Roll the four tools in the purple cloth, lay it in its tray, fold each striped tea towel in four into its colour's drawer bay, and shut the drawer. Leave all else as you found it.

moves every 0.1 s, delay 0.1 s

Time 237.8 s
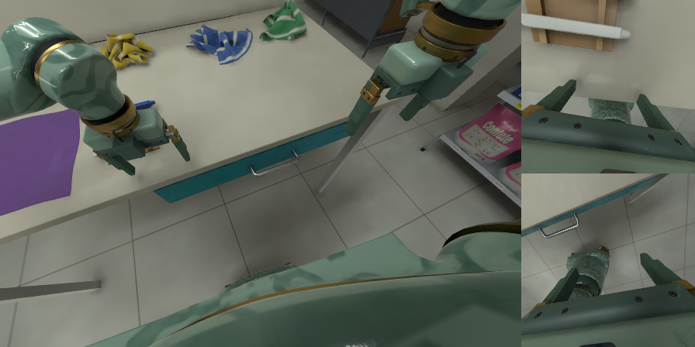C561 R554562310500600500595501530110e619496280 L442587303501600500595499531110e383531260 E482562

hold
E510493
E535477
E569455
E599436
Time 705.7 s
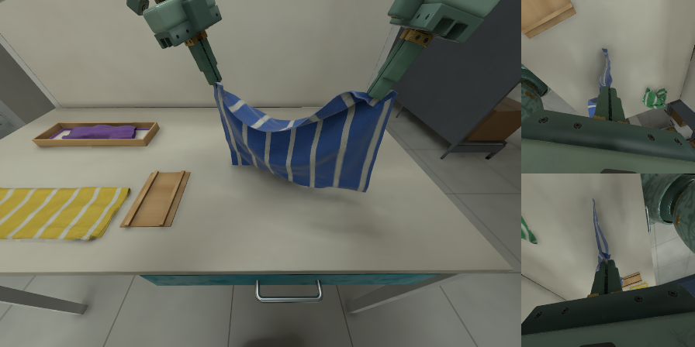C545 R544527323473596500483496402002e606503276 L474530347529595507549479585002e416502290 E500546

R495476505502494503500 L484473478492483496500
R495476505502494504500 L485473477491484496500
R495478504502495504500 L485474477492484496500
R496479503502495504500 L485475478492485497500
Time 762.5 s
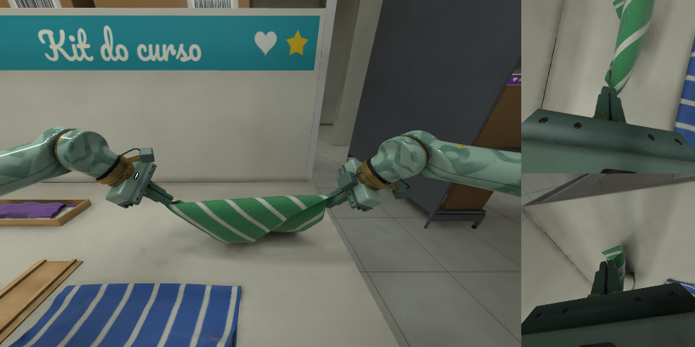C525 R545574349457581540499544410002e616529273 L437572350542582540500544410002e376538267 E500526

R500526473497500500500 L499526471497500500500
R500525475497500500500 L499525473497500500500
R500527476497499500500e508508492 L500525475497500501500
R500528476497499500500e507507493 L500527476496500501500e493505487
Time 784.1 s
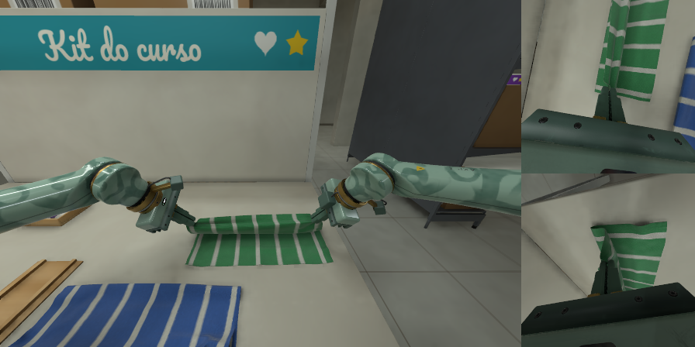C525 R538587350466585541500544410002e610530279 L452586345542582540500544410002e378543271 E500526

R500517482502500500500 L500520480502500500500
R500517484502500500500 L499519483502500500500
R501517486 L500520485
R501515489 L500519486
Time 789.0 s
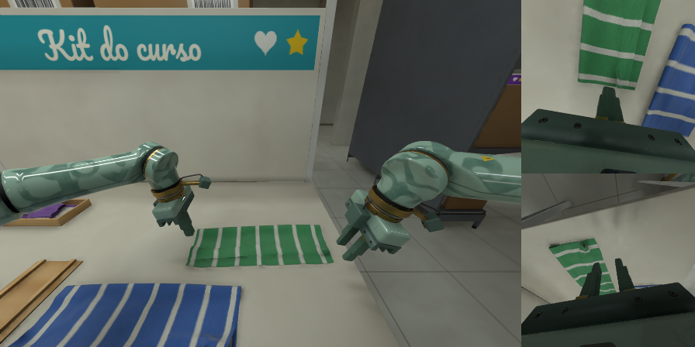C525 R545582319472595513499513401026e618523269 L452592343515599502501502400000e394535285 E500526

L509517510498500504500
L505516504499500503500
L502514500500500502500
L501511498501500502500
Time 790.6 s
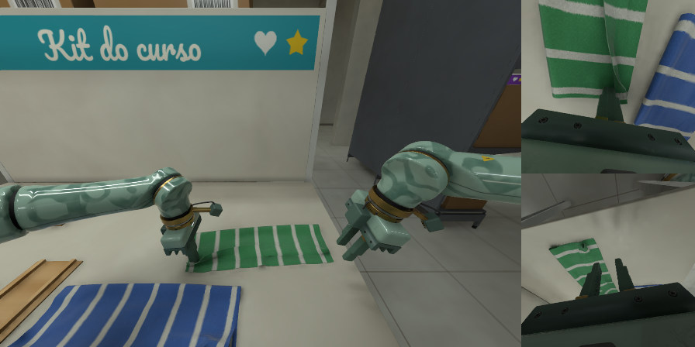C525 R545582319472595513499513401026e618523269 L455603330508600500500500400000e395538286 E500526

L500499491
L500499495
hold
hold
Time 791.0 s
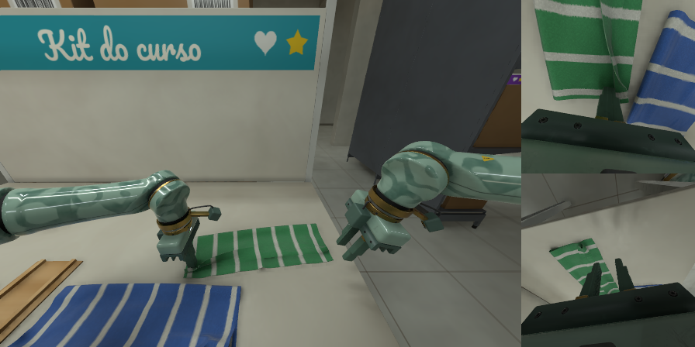C525 R545582319472595513499513401026e618523269 L456603327508600500500500400000e393538285 E500526

hold
L500500499
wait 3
L500495498
L500491496499500499500
L500492492
L502498488
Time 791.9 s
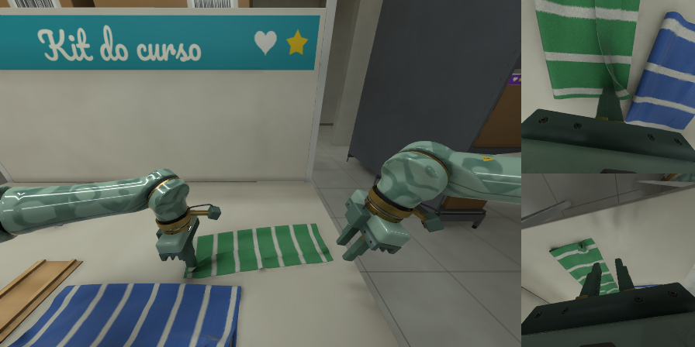C525 R545582319472595513499513401026e618523269 L456601326508600499500499400000e392538284 E500526

L506501489500498499500
L510502492500496498500
L514502496499496498500
L517502498499496499500
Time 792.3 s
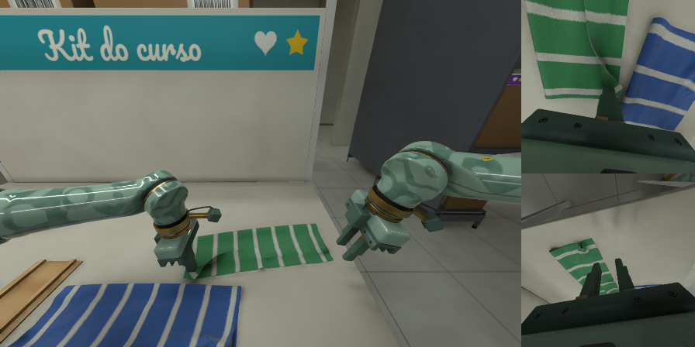C525 R545582319472595513499513401026e618523269 L459601322511599499504499400000e392539284 E500526

L521501501500496499500
L524500503500496498500
L525499504500496498500
L525499504500497499500
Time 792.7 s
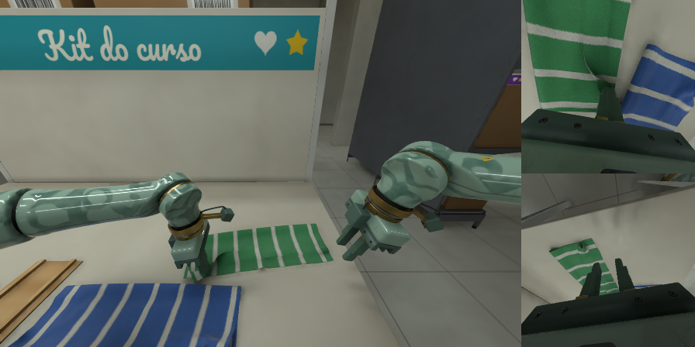C525 R545582319472595513499513401026e618523269 L466602323512599499509498400000e397540287 E500526

L524499504500497499500
L521499503
L515498502500499499500
L510498502500499499500
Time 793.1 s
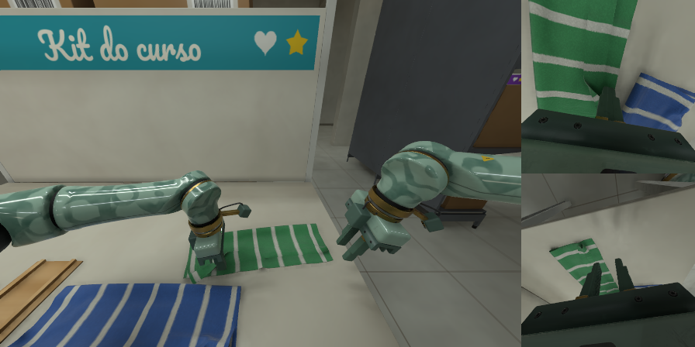C525 R545582319472595513499513401026e618523269 L477602325513599499513497401000e406541292 E500526

hold
hold
hold
hold
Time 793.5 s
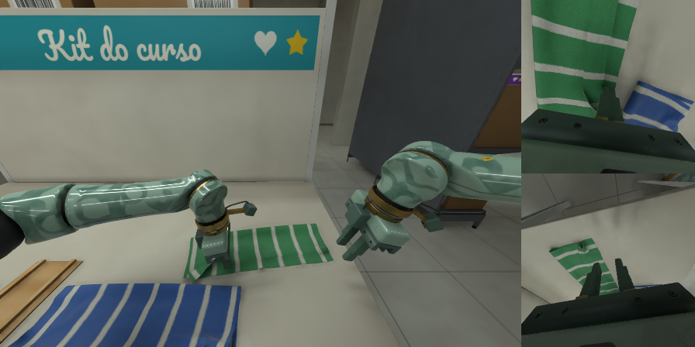C525 R545582319472595513499513401026e618523269 L479601325514599499514497401000e407541293 E500526

L499491501502503501500
L498483502505506502500
L497479503507509503500
L494480503508511503500
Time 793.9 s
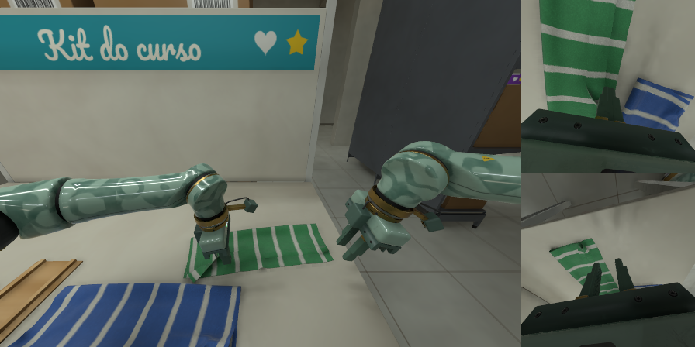C525 R545582319472595513499513401026e618523269 L479597326512599503508502400000e406538293 E500526

L490487504509512503500
L487494505509512503500
L482498505509514504500
L477499506510515505500
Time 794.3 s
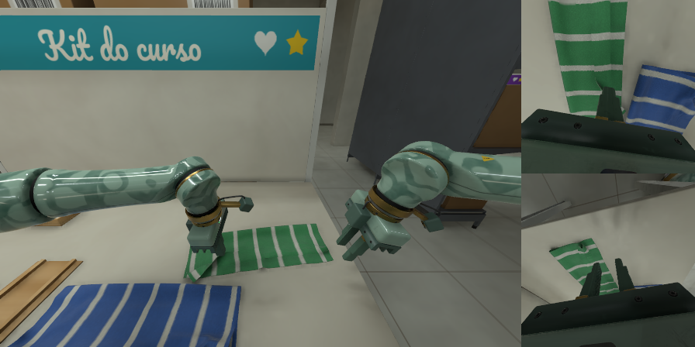C525 R545582319472595513499513401026e618523269 L474592328509599514490515402000e404534290 E500526

L474500505510515505500
L474500505509515506500e482493487
L479501504509515506500
L486502502509513506500
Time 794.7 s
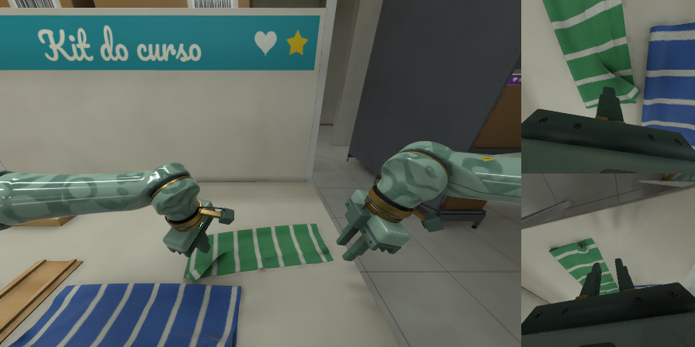C525 R545582319472595513499513401026e618523269 L463593331506596526466526410000e396532285 E500526

L491508500509512507500
L495514498509511508500
L497517497508509508500
L499517496507507506500
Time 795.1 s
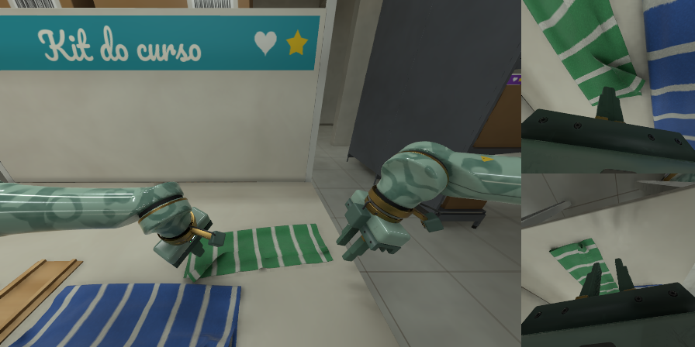C525 R545582319472595513499513401026e618523269 L460597331502593538448533421000e393531283 E500526

L500512497504504504500
L502505498
L507501500
L512500501
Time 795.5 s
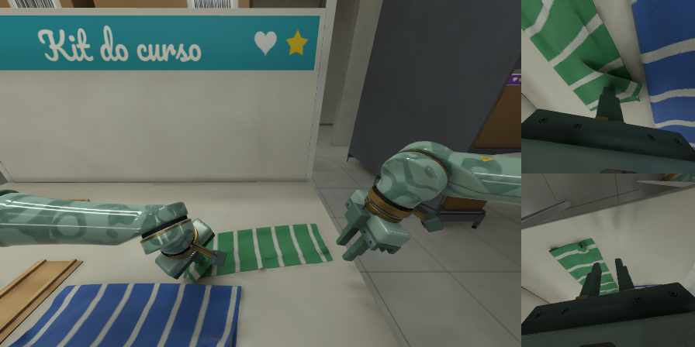C525 R545582319472595513499513401026e618523269 L460602330499591542443534425000e394533284 E500526

L515500501
L516500501
L516500501
L516500501
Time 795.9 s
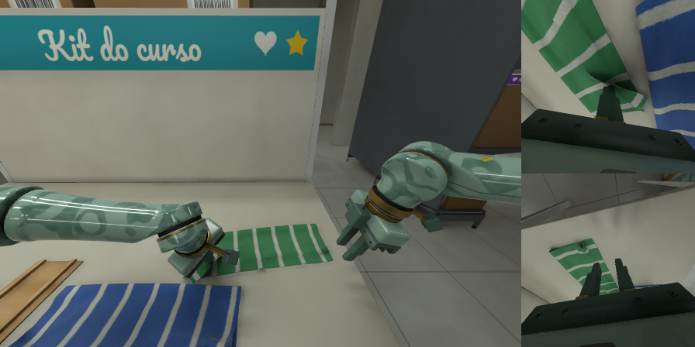C525 R545582319472595513499513401026e618523269 L468602331499591542443534425000e400533289 E500526

L516500502e516497508
L517499503
L518499503
L519499502
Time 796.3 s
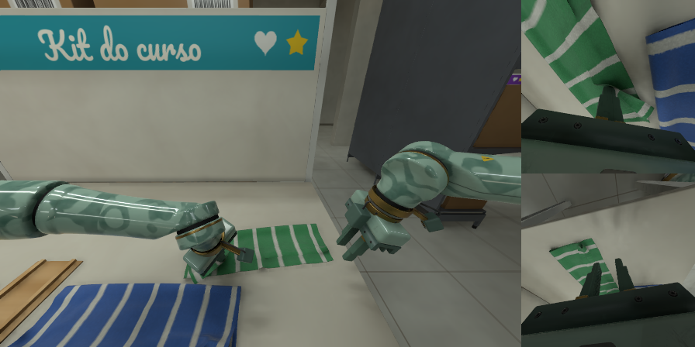C525 R545582319472595513499513401026e618523269 L475602332499591542443534425000e407532292 E500526

L520499502
L521499503
L521500504
L520500504
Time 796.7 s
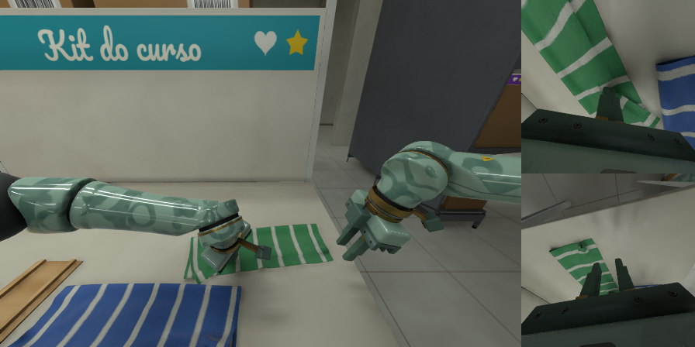C525 R545582319472595513499513401026e618523269 L482602333499591542443534425000e413533294 E500526

L519499503
L518499503
L517500503
L515500503
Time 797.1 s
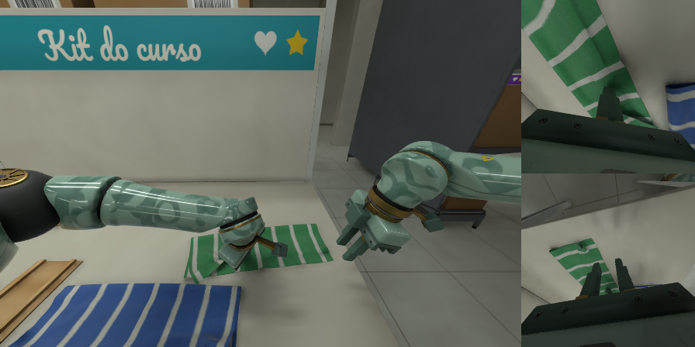C525 R545582319472595513499513401026e618523269 L491602335499591542443534425000e423534297 E500526

L513499502
L511499501
L507499501
L504499501
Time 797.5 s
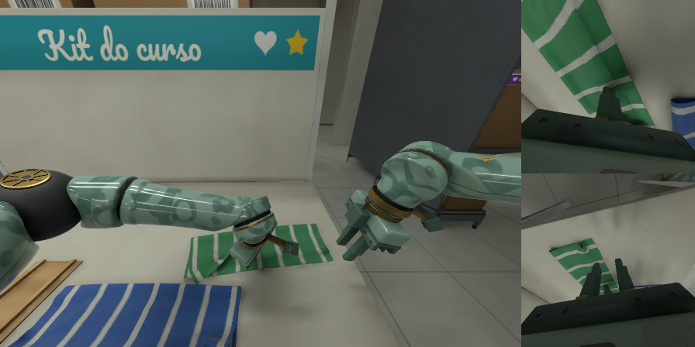C525 R545582319472595513499513401026e618523269 L496602336499591542443534425000e427534298 E500526

L502499500
hold
hold
hold
R499500502501500500503 L499493498500502502514
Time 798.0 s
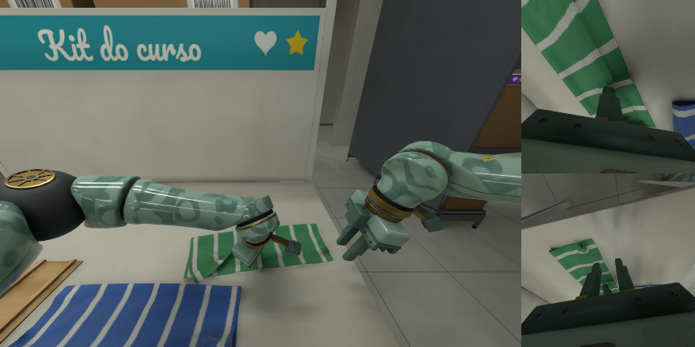C525 R545582319472595513499513401026e618523269 L497602336499591542443534425000e428534298 E500526

R499500504 L499486497500505504508
R499500506500500500495 L498480495500508506500
R499500507500500500493 L497480493500509507503
R499501509 L497485493500510508500
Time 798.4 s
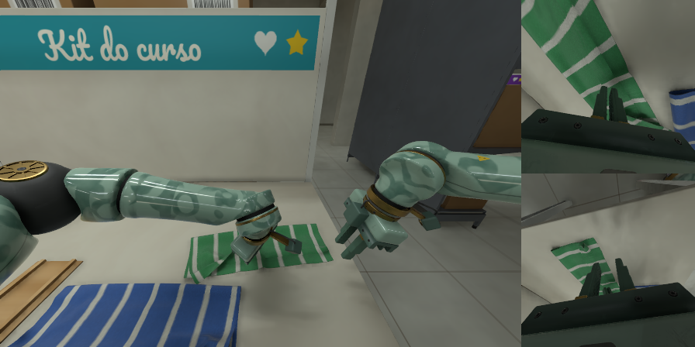C525 R545582322472595513499514401022e617523270 L496596335497591542435530430006e428528297 E500526

R499501510500500500500 L497491494499510508503
R498502511 L497496495499510508500
R497502511499500500496 L496498494499510509500
R497503511 L495499494499511509500
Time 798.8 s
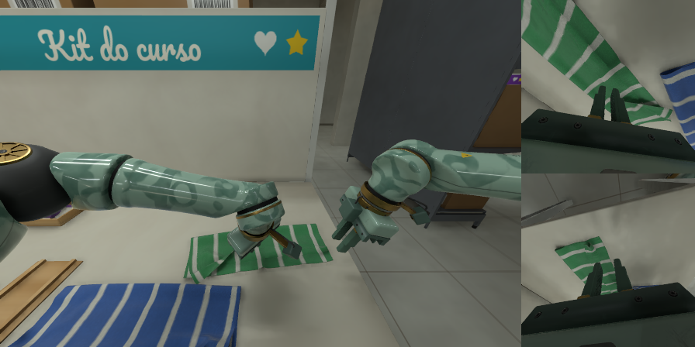C525 R544583326472595513500513401018e614523273 L495593332492590542422521441011e430524296 E500526

R497502512 L494499494499512509503
R497502512 L493499493499513510500
R497502513500500500496 L493498492499513510500
R497503513 L492499493498514510500
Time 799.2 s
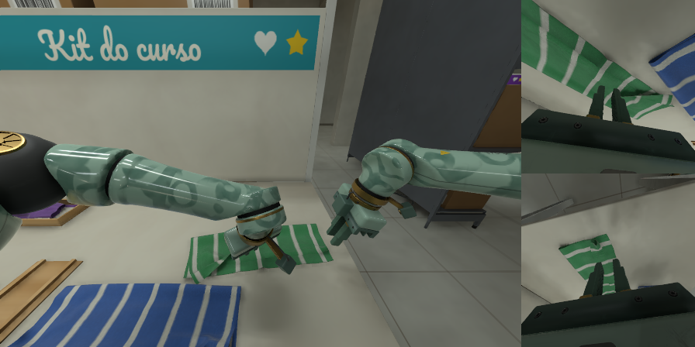C525 R543584331472595512499513401018e612524276 L492593330488590543412510454014e430521295 E500526

R498503513 L492499493498514511504e504488496
R498503512500499500500 L492499493498514511500e505486495
R498503512499500500496 L492498493497514511500e504489496
R497503512 L491498493497514511500
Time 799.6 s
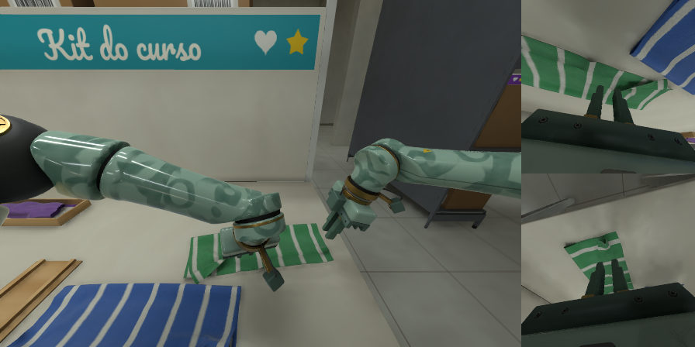C525 R542585336472595511500512401014e608525279 L489592327483589543404495473018e432516293 E500526

R497504512 L491499493497515512503
R497504511500500500500 L491499493496515512500
R497503510499500500500 L491498493496514511500
R497503508 L491498493496514511500
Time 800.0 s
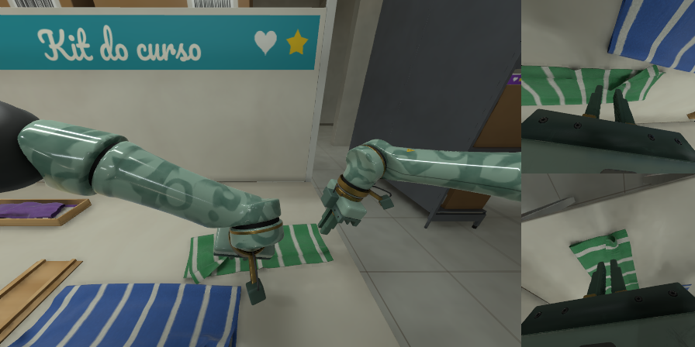C525 R541587342472596510500511401010e604526283 L485592324477587543403477495021e433512292 E500526

R497503507500500500503 L491499494496514511500
R498504507500500500500 L492499494496514511500
R498504506499500500494 L492499493496513511504
R497505505 L492500493496513510500
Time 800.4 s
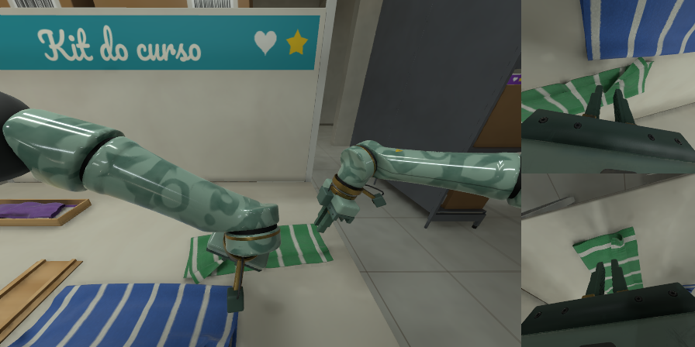C525 R540589345472596509500510400013e601527285 L481592322473586543409462517021e433509290 E500526

R497506506499500500500 L492499494495512510500
R497508506498500500500 L492499494495511510500
R498509505 L493499495496511509500
R497509505499500500500 L493499495496511508500
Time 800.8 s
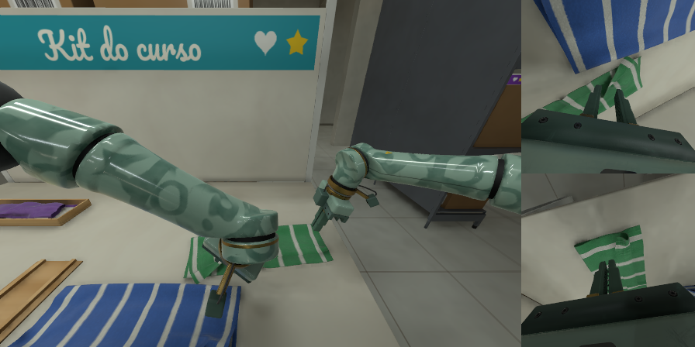C525 R538593348472596506500506400004e597530288 L478592319467584543422450538025e435505288 E500526

R497509505498500500495 L493499495496510508505
R497509504 L494499495496509507500
R497510503498500500500 L495499496497508506497
R497508503 L495499497497506506500
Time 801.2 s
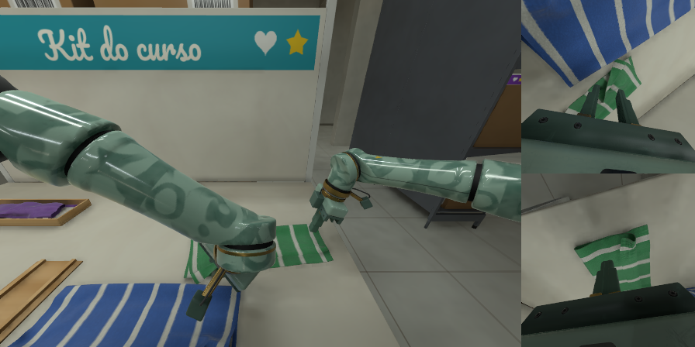C525 R537596350472596504500504400000e595532290 L475592318465583543433445550030e436504287 E500526

R496507503498500500500 L495500497497506505500
R497506502 L496500497498505504500
R499505502499500499500 L497499497498504503500
R500503501 L498499498499502502500
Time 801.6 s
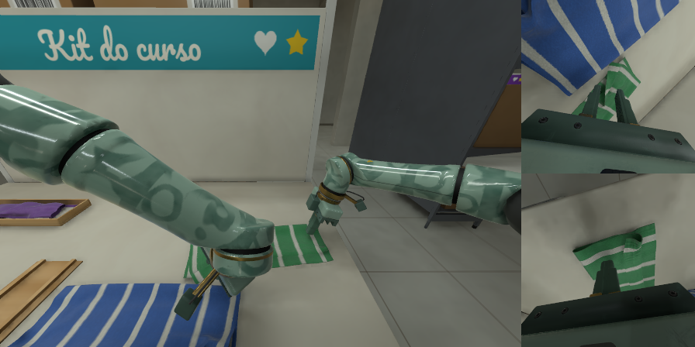C525 R536600351472596501500501400000e592534292 L473592317462582543442443558027e436503287 E500526

R500502500 L499499498499501501500
R500501500 L500499499500501501504
hold
L500499499500500500497
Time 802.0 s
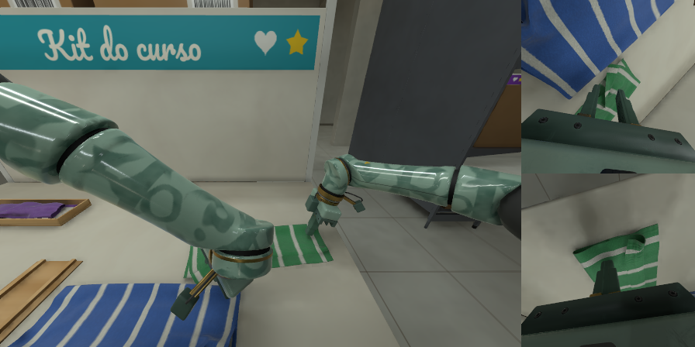C525 R536601352473596501500501400000e591535293 L473591316462582543445442560031e437502286 E500526

hold
hold
L500500500
hold
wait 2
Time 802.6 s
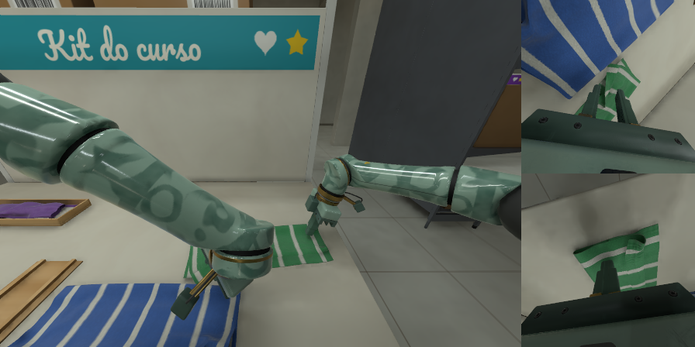C525 R536601352473596501500501400000e591535293 L473591316462582543445442560028e437502286 E500526

R500501499
R500503500
R500504500
R499504500
hold
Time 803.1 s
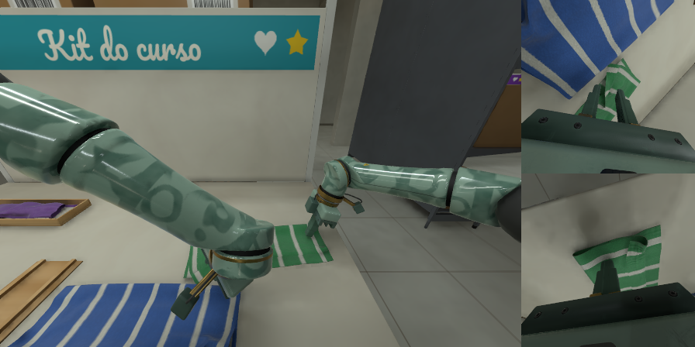C525 R536603352473596501500501400000e591535293 L473591316462582543445442560028e437502286 E500526

R500500499
hold
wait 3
R500500500
R500501500
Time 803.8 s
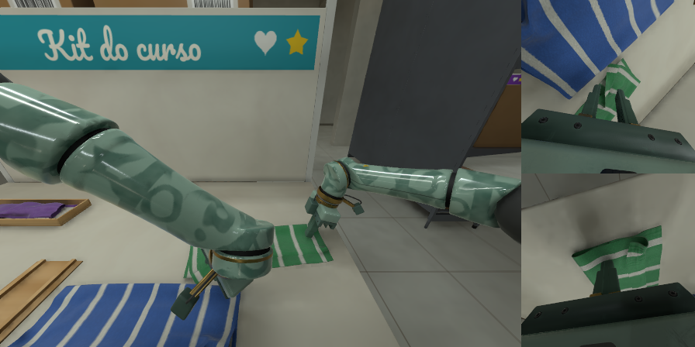C525 R536603352473596501500501400000e591536293 L473591316462582543445442560028e437502286 E500526

R500502499
R500502499
hold
hold
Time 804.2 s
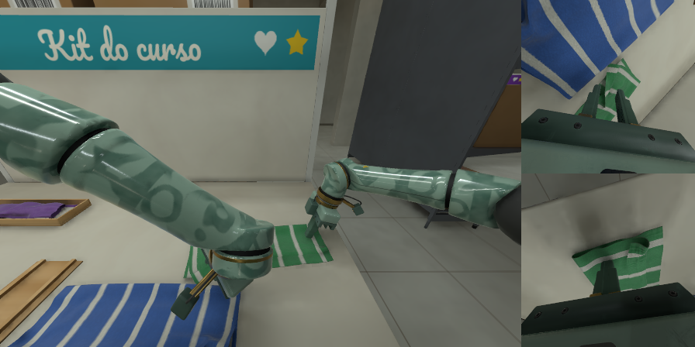C525 R536604352473596501500501400000e591536293 L473591316462582543445442560028e437502286 E500526

L499502505498499499500
R500502499 L499505511497499497500
L499508517496499496500
R500501499 L499509519495498496500
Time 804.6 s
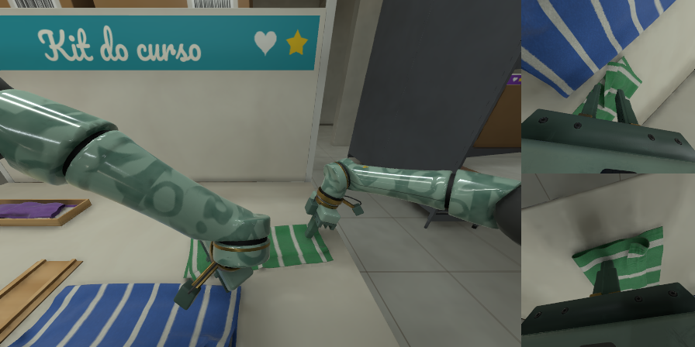C525 R536604352473596501500501400000e591536293 L472594321464585539442447562028e434505288 E500526

L499509516495498496500
L498508511496499497500
L499508507498500498500
L500508504499500498500
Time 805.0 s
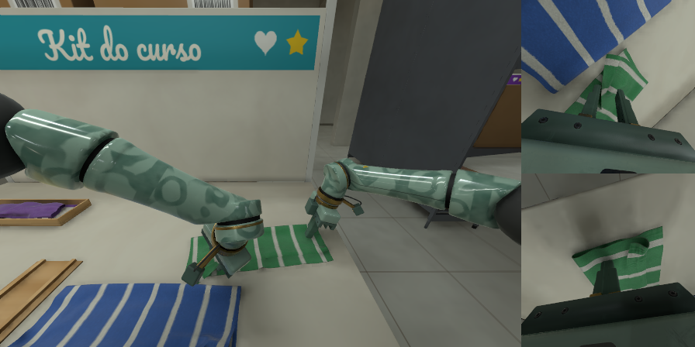C525 R536604352473596501500501400000e591536293 L472597326467588534439453564028e432509290 E500526

L499508501
L499507501
L499505501
L499504501500500500497
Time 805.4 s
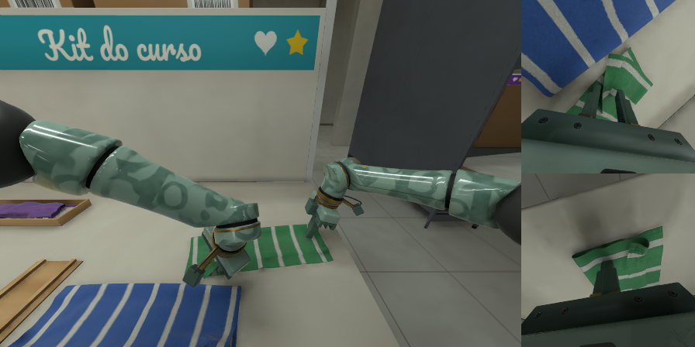C525 R536604352473596501500501400000e591536293 L472600327468589533438454564028e431511291 E500526

L498503500
L499502501500500500493
L499501501
L499500501500500500494
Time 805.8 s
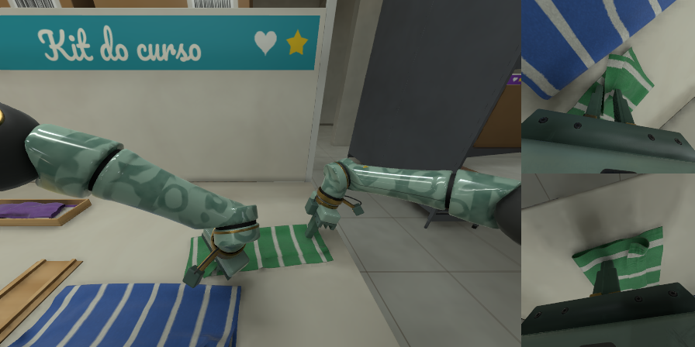C525 R536604352473596501500501400000e591536293 L471602327468589533438454564019e431512292 E500526

L498500501
L498500501500500500495
L499501501
L499501501
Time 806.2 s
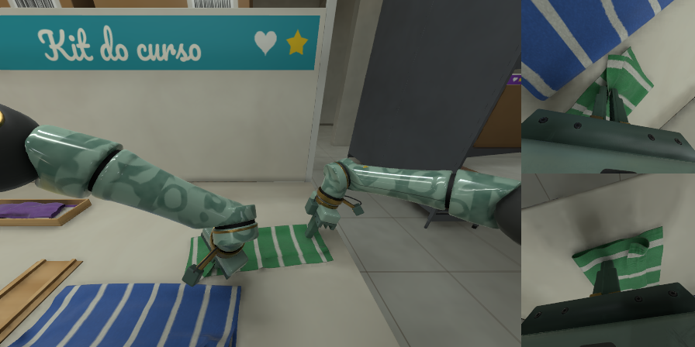C525 R536604352473596501500501400000e591536293 L470602328468589533438454564007e431513292 E500526

L499501501
L499500501500500500497
L499500500
L499500500500500500504
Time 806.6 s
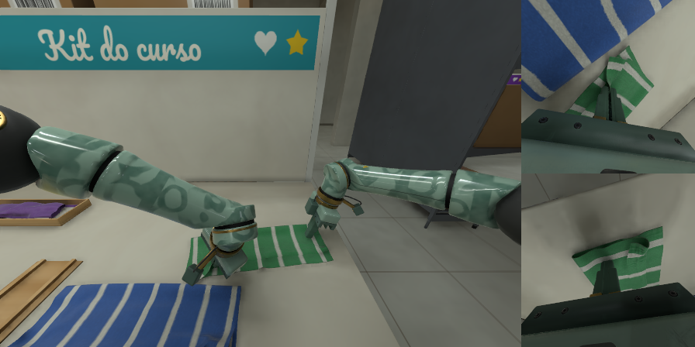C525 R536604352473596501500501400000e591536293 L470603328468589533439454564002e430513292 E500526

L500500500500500500495
L500500500
hold
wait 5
L500497499501504500500
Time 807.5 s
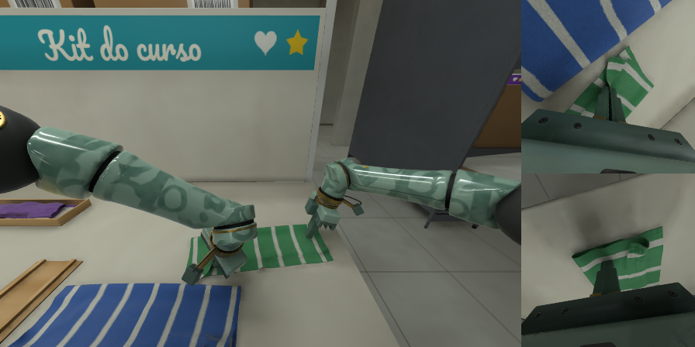C525 R536604352473596501500501400000e591536293 L470603329468589533439454564002e430513292 E500526

L499494498501509500500
L499490498502513500500
L500488497502516501500
L500487497502517501500
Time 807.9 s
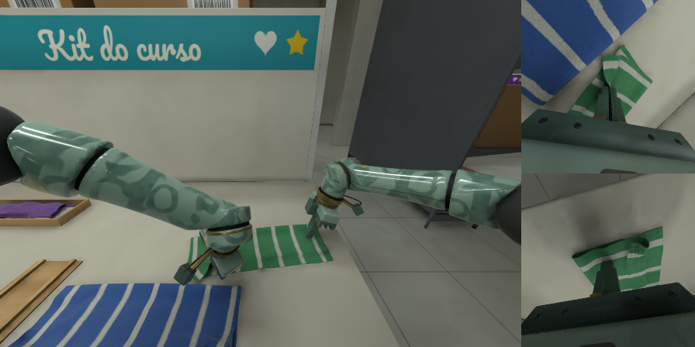C525 R536604352473596501500501400000e591536293 L470600328472588538446453570002e428511291 E500526

L500487498502516501500
L500486499503516501500
L500485499503515501500
L499483500503515501500
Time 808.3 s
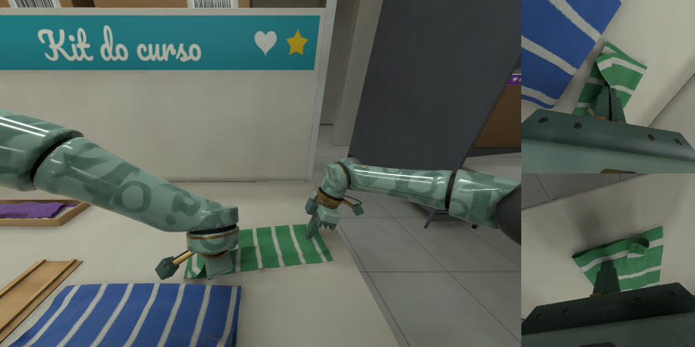C525 R536604352473596501500501400000e591536293 L470595327481586547465449579002e423506287 E500526

L499481500504515501500
L500483500504514501500e481496491
L500485500503512501500e482500493
L500489500502509501500
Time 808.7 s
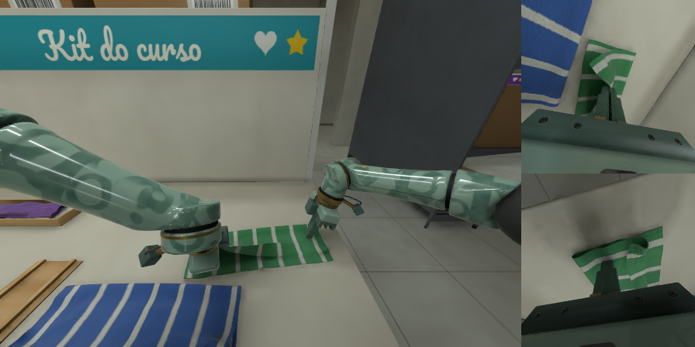C525 R536604352473596501500501400000e591536293 L469588328490583555484445582002e416503283 E500526

L500491500502506501500
hold
L500498500501501500500
hold
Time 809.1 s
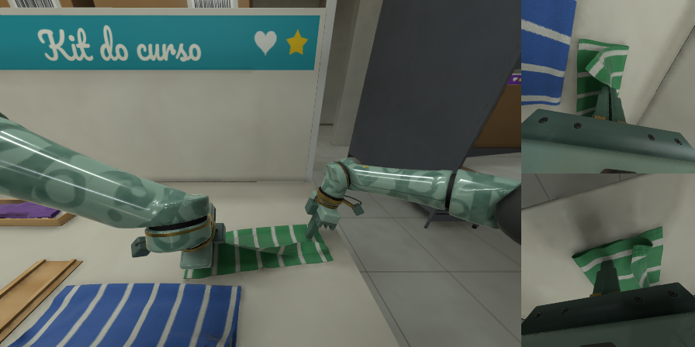C525 R536604352473596501500501400000e591536293 L469584328495582557492442581002e412502281 E500526

hold
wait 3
R501499499499500500500 L500500499
R502497497499500499500 L500500498
R503495495499500498500 L500500497499501500500
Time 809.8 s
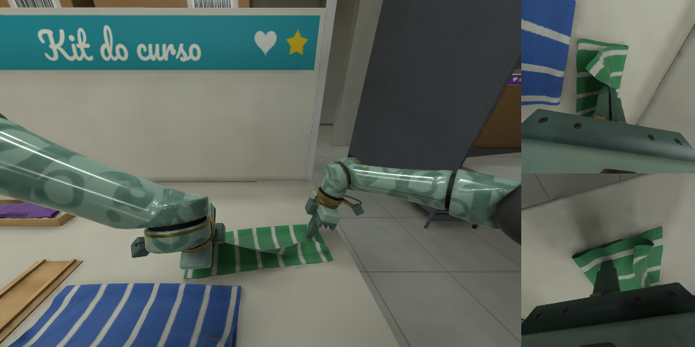C525 R536603352473596500500500400000e591536293 L469584327495581558492442581002e412502280 E500526

R504494493500501498500 L500499496
R503496490500500498500 L499500496
R502497487500500497500 L499500497
R502498485500500497500 L499501496
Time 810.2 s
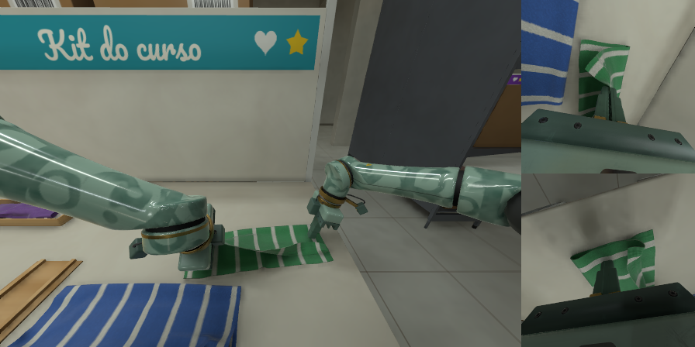C525 R537602349475597500500500400000e592534292 L469584326496582557493443582002e411502280 E500526

R502499483500500498500 L500502495
R502498483 L500504494501499501500
R502496484 L499505494
R502496485 L499506493502499500500
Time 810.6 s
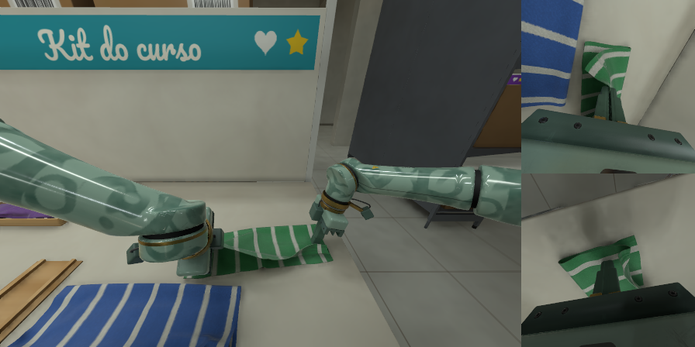C525 R538601342478598501500501400000e598531288 L469586324495582558492442581002e412502281 E500526

R502497485 L498508492502499500500
R501498485 L498509493502499500500
R501499486 L499509494502499501500
R501500486 L500509496502499501500
